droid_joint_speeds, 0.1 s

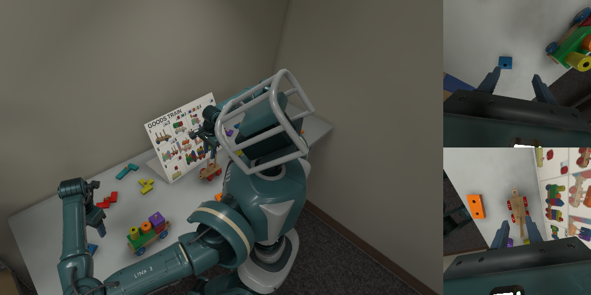R joints 111 51 -103 128 -78 84 -3, 348 -175 157, 0 0 -100, 98 -22 0, 34. L joints 80 65 -74 101 -92 98 -42, 452 347 132, 0 -1 -100, -97 -23 0, 67. Torso joints 404. Base. Camera -111 532 938, 37 -65 -66, -83 -55 8

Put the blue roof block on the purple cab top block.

[0.04, 0.01, -0.04, 0.00, 0.02, -0.02, -0.01, 0.69, -0.29, -0.06, -0.11, -0.33, -0.21, -0.38, 0.13, 0.36, -0.002, 0.000, 0.000, 0.00]
